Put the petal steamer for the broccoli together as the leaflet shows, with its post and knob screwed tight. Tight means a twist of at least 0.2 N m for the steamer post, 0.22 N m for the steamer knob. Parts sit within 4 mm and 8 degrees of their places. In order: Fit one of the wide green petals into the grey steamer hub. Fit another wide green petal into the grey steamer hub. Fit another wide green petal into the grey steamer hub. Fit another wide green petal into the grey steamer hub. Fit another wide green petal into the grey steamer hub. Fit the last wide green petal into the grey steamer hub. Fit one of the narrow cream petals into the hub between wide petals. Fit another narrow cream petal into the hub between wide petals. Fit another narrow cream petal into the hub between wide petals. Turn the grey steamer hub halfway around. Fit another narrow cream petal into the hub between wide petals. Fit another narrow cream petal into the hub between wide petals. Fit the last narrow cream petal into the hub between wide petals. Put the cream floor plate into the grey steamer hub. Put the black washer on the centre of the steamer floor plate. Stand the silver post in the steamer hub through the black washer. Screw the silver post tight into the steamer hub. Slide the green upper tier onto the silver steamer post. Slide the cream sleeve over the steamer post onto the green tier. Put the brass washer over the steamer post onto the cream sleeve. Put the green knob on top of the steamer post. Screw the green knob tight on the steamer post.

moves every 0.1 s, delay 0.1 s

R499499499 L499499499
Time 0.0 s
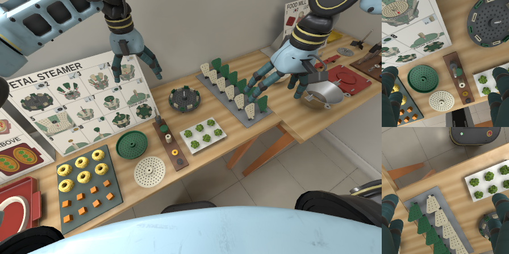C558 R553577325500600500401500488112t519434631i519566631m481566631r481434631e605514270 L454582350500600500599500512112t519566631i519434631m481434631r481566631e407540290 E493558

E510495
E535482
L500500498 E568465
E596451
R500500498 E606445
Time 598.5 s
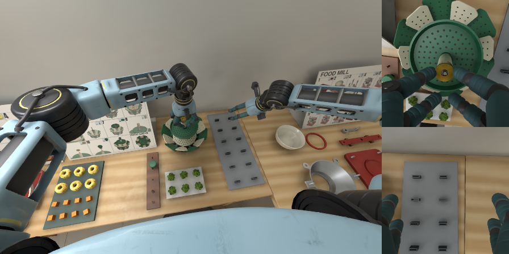C557 R562632353492591542598500519112t518434631i519565631m481565632r481435631e616550281 L494628337499600500596501528019t519516631i519481631m481488629r481512629e431561295 E491557

L499503499
L498503498
hold
L498502498
hold
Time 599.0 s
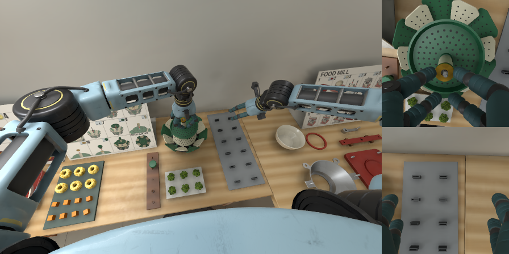C557 R562632353492591542598500519112t518434631i519565631m481565632r481435631e616550281 L494629337499600500596501528019t519516631i519481631m481488629r481512629e431562294 E491557

L498501499
L499501499
hold
L499501499
hold
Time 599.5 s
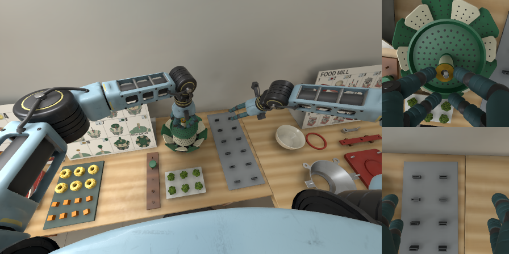C557 R562632353492591542598500519112t518434631i519565631m481565632r481435631e616550281 L494630337499600500596501528019t519516631i519482631m481488629r481512629e431562295 E491557

hold
L498500499
hold
hold
hold
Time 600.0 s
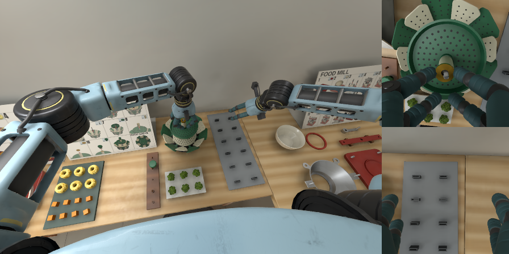C557 R562632353492591542598500519112t518434631i519565631m481565632r481435631e616550281 L494630337499600500596501528018t519516631i519482631m481488629r481512629e431562294 E491557

hold
L499499499
hold
L500499499
L500500499
hold
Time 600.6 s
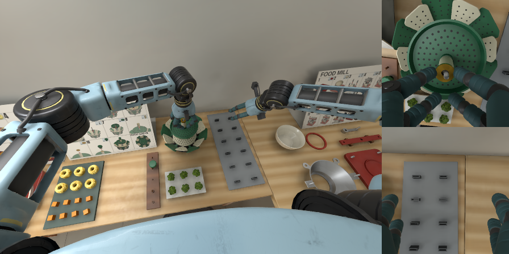C557 R562632353492591542598500519112t518434631i519565631m481565632r481435631e616550281 L493630337499600500596501528018t519517631i519482631m481488629r481512629e431562295 E491557

L500501499
L500502499
hold
L499502499
hold
